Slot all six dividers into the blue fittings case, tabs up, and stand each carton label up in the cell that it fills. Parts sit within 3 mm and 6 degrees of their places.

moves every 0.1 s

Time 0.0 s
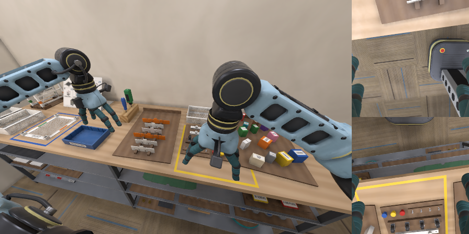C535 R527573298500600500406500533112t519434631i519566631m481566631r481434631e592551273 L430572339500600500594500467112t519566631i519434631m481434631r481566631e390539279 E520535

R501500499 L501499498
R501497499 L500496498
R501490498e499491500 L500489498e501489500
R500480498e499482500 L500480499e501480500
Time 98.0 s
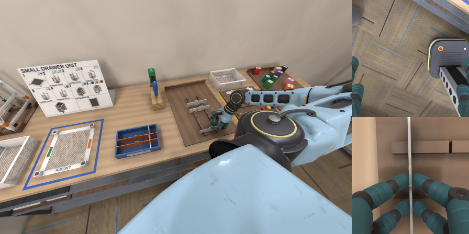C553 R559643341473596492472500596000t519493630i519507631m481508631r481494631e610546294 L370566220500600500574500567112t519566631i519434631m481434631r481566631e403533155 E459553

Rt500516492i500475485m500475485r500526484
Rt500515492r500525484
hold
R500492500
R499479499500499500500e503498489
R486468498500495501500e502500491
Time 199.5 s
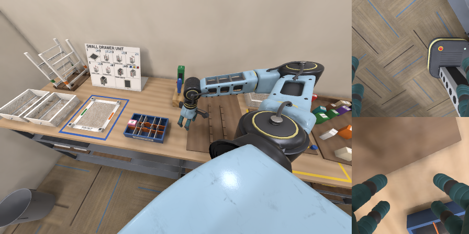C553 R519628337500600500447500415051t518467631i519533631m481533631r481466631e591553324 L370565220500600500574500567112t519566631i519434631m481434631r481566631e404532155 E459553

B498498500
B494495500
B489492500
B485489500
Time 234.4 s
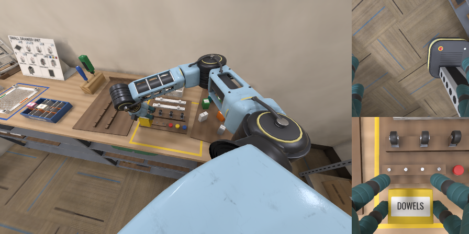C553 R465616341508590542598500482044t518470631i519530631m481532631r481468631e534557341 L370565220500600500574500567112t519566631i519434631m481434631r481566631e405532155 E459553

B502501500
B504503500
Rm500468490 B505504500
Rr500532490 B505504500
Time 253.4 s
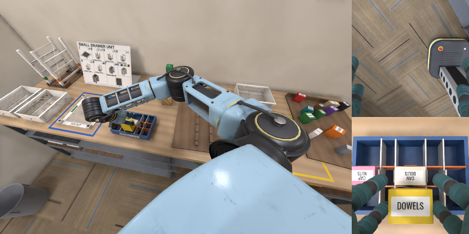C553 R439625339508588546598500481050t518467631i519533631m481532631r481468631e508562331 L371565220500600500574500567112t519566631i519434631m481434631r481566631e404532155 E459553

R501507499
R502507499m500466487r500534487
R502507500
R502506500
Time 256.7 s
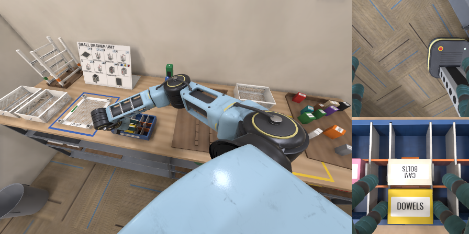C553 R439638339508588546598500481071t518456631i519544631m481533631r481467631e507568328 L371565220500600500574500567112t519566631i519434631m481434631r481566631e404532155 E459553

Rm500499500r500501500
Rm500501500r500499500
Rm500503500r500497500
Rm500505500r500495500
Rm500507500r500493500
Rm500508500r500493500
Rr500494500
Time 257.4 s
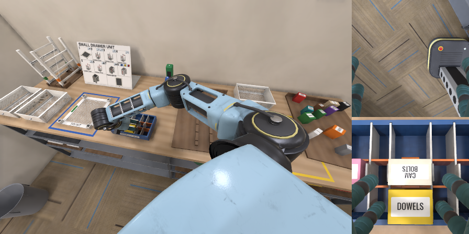C553 R439638339508588546598500481071t518456631i519544631m481540631r481460631e507568328 L371565220500600500574500567112t519566631i519434631m481434631r481566631e404532155 E459553

Rm500504500
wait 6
R502499500
hold
hold
R501499500
R501498500
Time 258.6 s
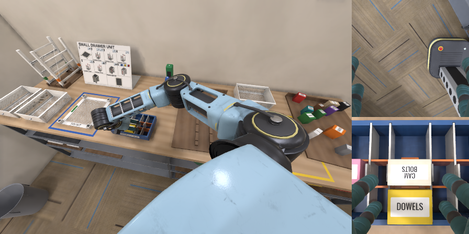C553 R439638339508588546598500481071t518456631i519544631m481544631r481456631e507568328 L371565220500600500574500567112t519566631i519434631m481434631r481566631e404532155 E459553

R501497500
R502488500
R504478501
R519470510
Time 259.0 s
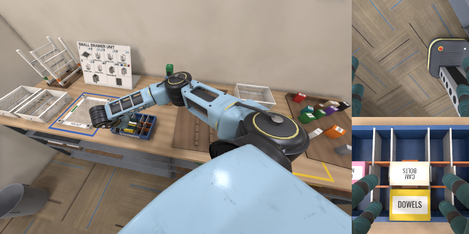C553 R440633340508588546598501481071t518456631i519544631m481544631r481456631e508566329 L371565220500600500574500567112t519566631i519434631m481434631r481566631e405532155 E459553

R538467523500498500500
R557473534500497500500
R569483541500497499500
R575493544500497499500
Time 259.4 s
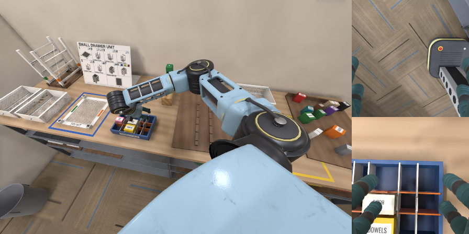C553 R455626349506588546599501484071t518456631i519544631m481544631r481456631e525561339 L371565220501600500574499567112t519566631i519434631m481434631r481566631e404532155 E459553

R576497545500497499500
R576499544500496499500
R576500544500496499500
R576500544500496499500
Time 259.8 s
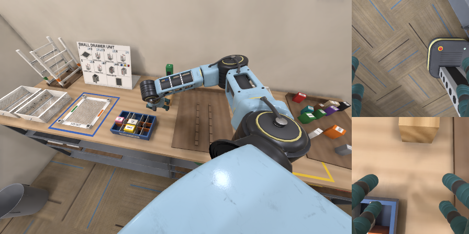C553 R483625366504588547599501490071t518456631i519544631m481544631r481456631e552558342 L370565220501600500574499567112t519566631i519434631m481434631r481566631e404532155 E459553

R576500544501497499500
R576500544501497499500
R575500544501497500500
R575499543500496500500
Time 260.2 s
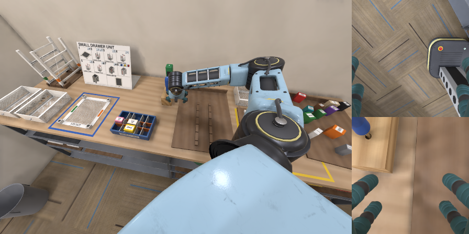C553 R508625382502588547600501494071t518456631i519544631m481544631r481456631e574556335 L370565220500600500574500567112t519566631i519434631m481434631r481566631e404532155 E459553

R575499543501496500500
R575499544501496499500
R575499544501496499500
R575499544501496500500
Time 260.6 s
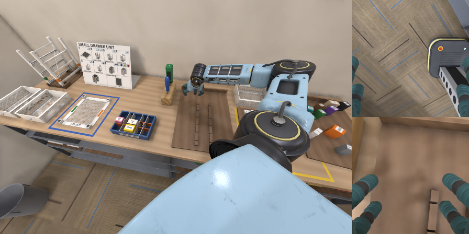C553 R533625397500588547600500499071t518456631i519544631m481544631r481456631e588554326 L370565220500600500574500567112t519566631i519434631m481434631r481566631e404532155 E459553

R575499544501496500500
R575499543501497500500
R575499543501497500500
R573498543501496500500
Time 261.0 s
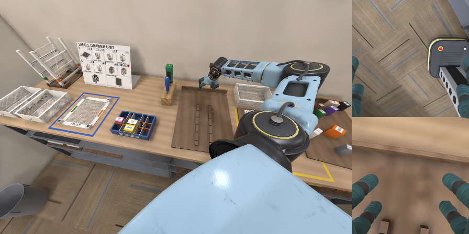C553 R558625412498588547600501503071t518456631i519544631m481544631r481456631e593553322 L370565220500600500574500567112t519566631i519434631m481434631r481566631e404532155 E459553

R571498542502496500500
R560499535502497499500
R545500526
R527500515501499499500
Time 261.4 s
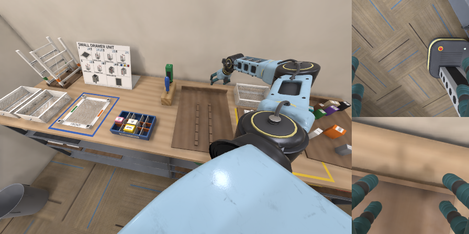C553 R577625424496588548600500507071t518456631i519544631m481544631r481456631e590554324 L370565220500600500574500567112t519566631i519434631m481434631r481566631e404532155 E459553

R512500507
hold
hold
hold
hold
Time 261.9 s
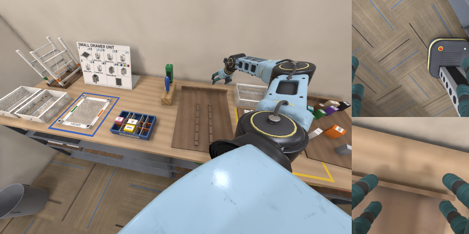C553 R579626425497587548600500507071t518456631i519544631m481544631r481456631e589554326 L370565220500600500574500567112t519566631i519434631m481434631r481566631e404532155 E459553

R500499499
hold
B497498500
B492494500
B487490500
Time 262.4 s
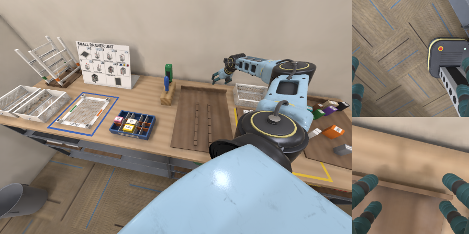C553 R579625425497588548600500507071t518456631i519544631m481544631r481456631e590554325 L370565220501600500574500567112t519566631i519434631m481434631r481566631e405532155 E459553

B483487500
B479483500
B474480500
B470477500
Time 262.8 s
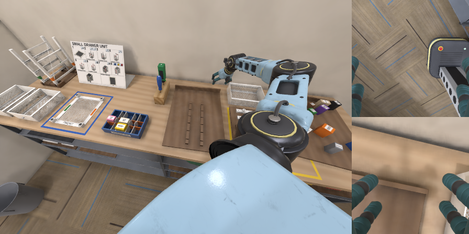C553 R579625425497587548600500507071t518456631i519544631m481544631r481456631e588554326 L370565220500600500574500567112t519566631i519434631m481434631r481566631e402532155 E459553

B466474500
B463471500
B459469500
B456466500
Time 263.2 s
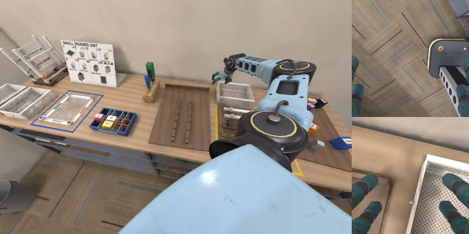C553 R579625425497587548600500507071t518456631i519544631m481544631r481456631e587554326 L370565220500600500574500567112t519566631i519434631m481434631r481566631e401532155 E459553

B453464500
B450462500
B448460500
B446458500
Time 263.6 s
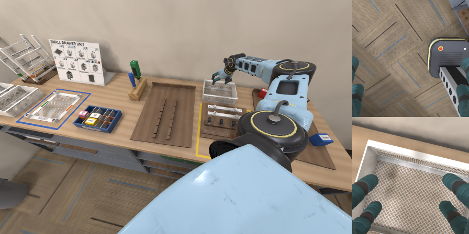C553 R579625425497587548600500507071t518456631i519544631m481544631r481456631e589554326 L370565220500600500574500567112t519566631i519434631m481434631r481566631e404532155 E459553

B444457500
B443456500
B442455500
B441454500
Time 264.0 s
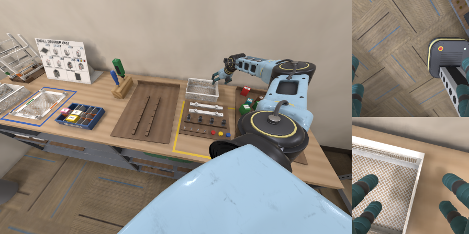C553 R579625425497587548600500507071t518456631i519544631m481544631r481456631e585554326 L370565220500600500574500567112t519566631i519434631m481434631r481566631e400532156 E459553

B441454500
B441455500
B442455500
B442456501
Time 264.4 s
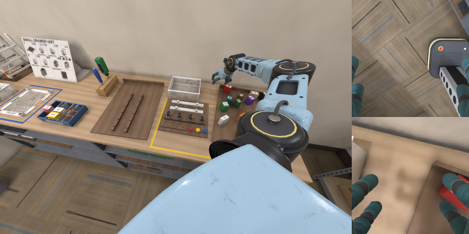C553 R579625425497587548600500507071t518456631i519544631m481544631r481456631e585555327 L370565220500600500574500567112t519566631i519434631m481434631r481566631e400532156 E459553

B443457501
B445458500
B447459500
B450461500
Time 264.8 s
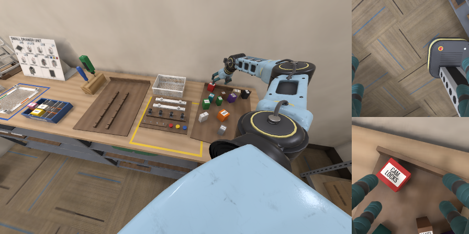C553 R579626425496587548600500507071t518456631i519544631m481544631r481456631e585555327 L370565220500600500574500567112t519566631i519434631m481434631r481566631e400532156 E459553

B452463500
B455465500
B458467500
B461470500
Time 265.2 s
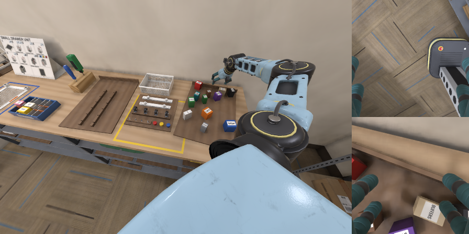C553 R578626425496587548600500507071t518456631i519544631m481544631r481456631e586555327 L370564220500600500574500567112t519566631i519434631m481434631r481566631e401532156 E459553

B464473500
B468476500
B473479500
B477482500
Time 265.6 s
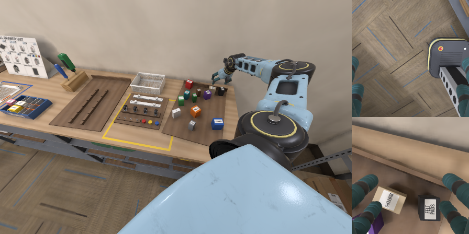C553 R578625425496587548600500507071t518456631i519544631m481544631r481456631e587555326 L370564220500600500574500567112t519566631i519434631m481434631r481566631e401532156 E458553

B481485500
B486489500
B490493500
B495496500
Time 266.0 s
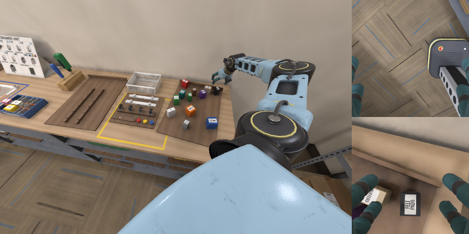C553 R578626425496587548600500507071t518456631i519544631m481544631r481456631e588555326 L370564220500600500574500567112t519566631i519434631m481434631r481566631e403532155 E458553

hold
hold
hold
hold
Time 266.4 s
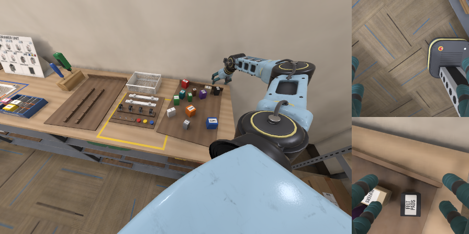C553 R579626425497588548600500507071t518456631i519544631m481544631r481456631e589555326 L370565220500600500574500567112t519566631i519434631m481434631r481566631e404532155 E459553

hold
hold
hold
hold
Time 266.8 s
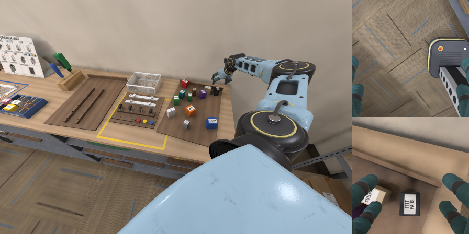C553 R579625425497587548600500507071t518456631i519544631m481544631r481456631e589555326 L370565220500600500574500567112t519566631i519434631m481434631r481566631e404532155 E459553

R500505498500501500500t500511500i500488500m500488500r500512500
R499510497500502500500
R499515497500503500500t500511500i500488500m500488500r500512500
R499516498t500503499i500495499m500495499r500505499
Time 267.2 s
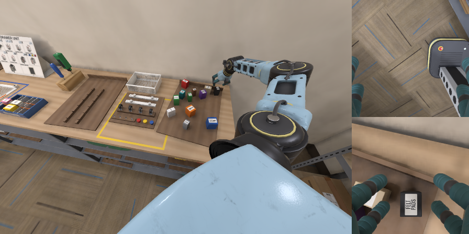C553 R578629425498588548600500505049t518467631i519533631m481533631r481467631e588555326 L370565220500600500574500567112t519566631i519434631m481434631r481566631e404532155 E459553

R500517498t500511498i500483497m500483497r500517497
R500517499t500505499i500493499m500493499r500507499
R500516499t500513498i500482496m500482496r500518496
R500514499t500497501i500506501m500506501r500494501
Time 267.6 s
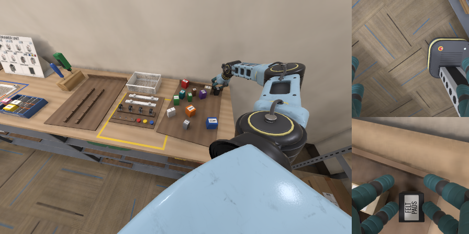C553 R578634425498588548600500504032t518475630i519522630m481522629r481478629e586557328 L370565220500600500574500567112t519566631i519434631m481434631r481566631e404532155 E459553

R500509498
R500507498m500510502r500490502
Ri500505501
Rm500502501r500498501
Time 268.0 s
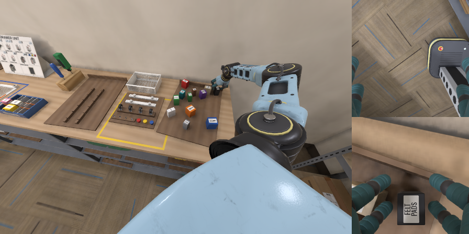C553 R578637424498588548600500504042t518471631i519529631m481530631r481470631e586558328 L370565220500600500574500567112t519566631i519434631m481434631r481566631e404532155 E459553

hold
Rm500499500r500501500
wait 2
R499499499
hold
